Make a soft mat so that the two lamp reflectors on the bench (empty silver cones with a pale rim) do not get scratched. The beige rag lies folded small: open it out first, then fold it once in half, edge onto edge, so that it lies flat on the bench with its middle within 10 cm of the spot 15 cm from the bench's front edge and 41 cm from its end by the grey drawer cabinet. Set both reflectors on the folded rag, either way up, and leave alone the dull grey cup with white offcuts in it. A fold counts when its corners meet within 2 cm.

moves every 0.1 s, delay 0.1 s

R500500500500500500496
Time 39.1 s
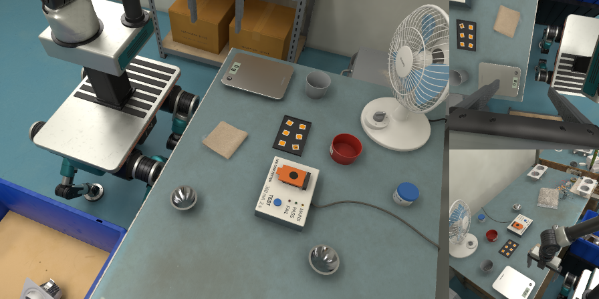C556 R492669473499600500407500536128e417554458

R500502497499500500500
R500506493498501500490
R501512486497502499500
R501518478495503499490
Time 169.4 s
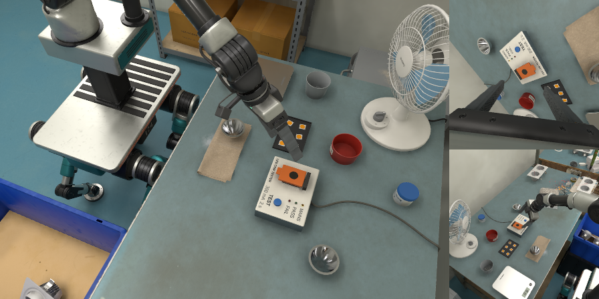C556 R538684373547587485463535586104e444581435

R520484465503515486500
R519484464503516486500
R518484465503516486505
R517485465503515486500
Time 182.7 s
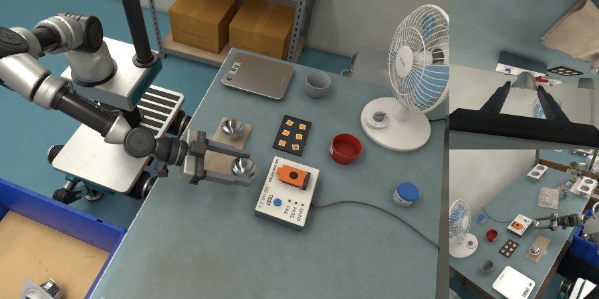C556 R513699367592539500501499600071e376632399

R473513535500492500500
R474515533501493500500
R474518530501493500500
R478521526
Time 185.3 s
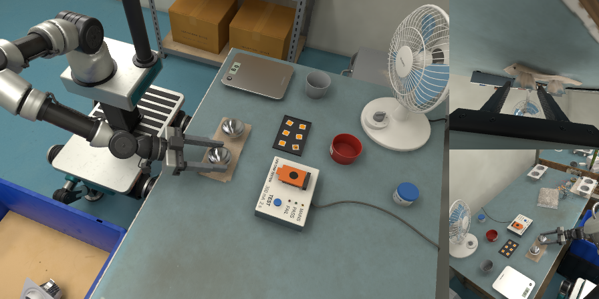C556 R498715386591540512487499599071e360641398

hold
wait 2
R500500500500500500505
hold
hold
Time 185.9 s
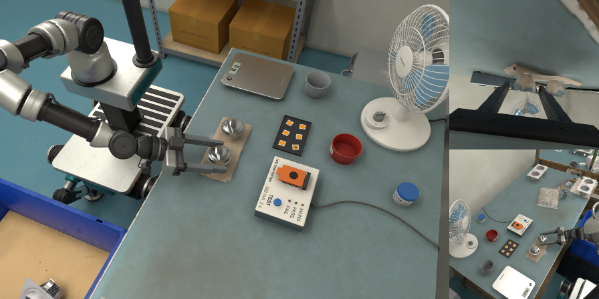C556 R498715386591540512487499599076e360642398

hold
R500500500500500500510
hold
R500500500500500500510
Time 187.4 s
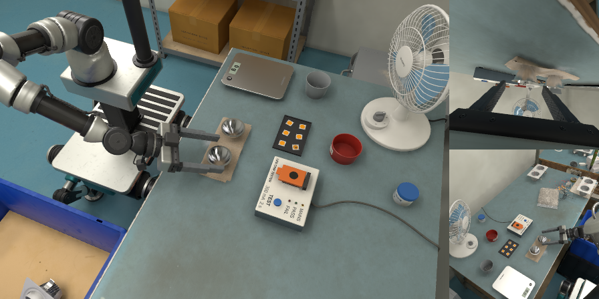C556 R495710386591540512487499599096e359636401

R482475493e492477520
R481476492
R481476491
R481477490
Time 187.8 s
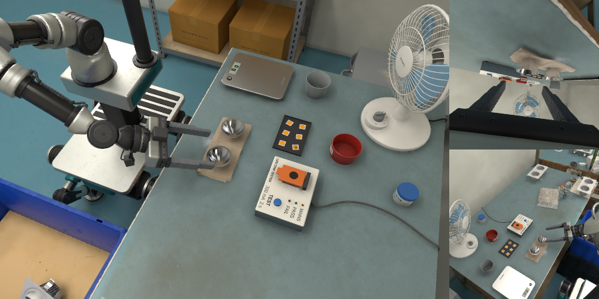C556 R489701384591540512487499599096e356627408

R482478489
R483481490
R484482491
R487486493
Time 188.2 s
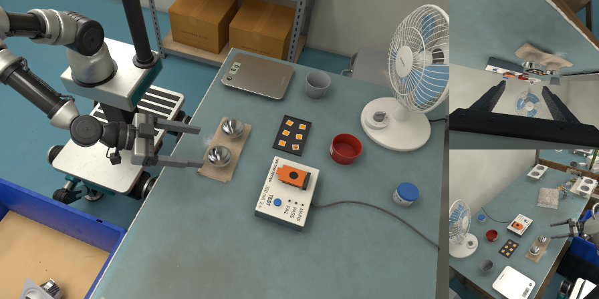C556 R482694380591540512487499599096e355620415

R491489495
R495494497
hold
hold
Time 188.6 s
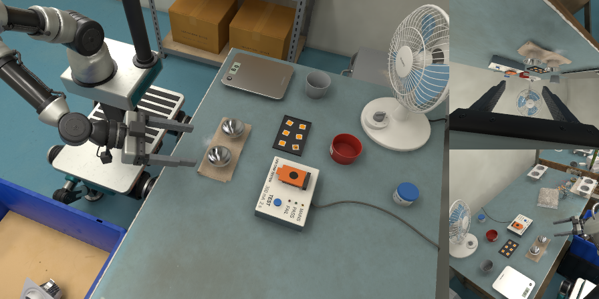C556 R479690378591540512487499599096e354617418

R500500500
hold
hold
hold
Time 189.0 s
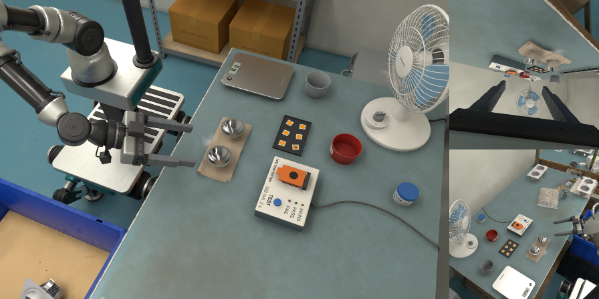C556 R479689378591540512487499599096e354617418

hold
hold
hold
hold
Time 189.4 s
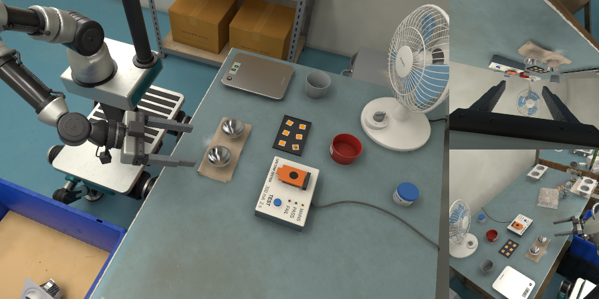C556 R479689378591540512487499599096e354617418

hold
hold
hold
hold
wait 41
done
